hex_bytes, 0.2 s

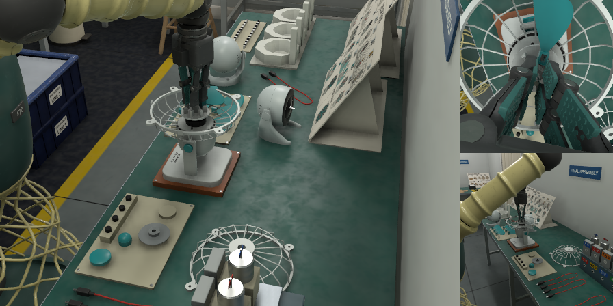R -84 634 1141, 0 100 0, 75 0 -66, 10. Base. Camera 844, 0 57 82, 100 1 0

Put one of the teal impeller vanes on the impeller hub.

800800800800800800E43800800800
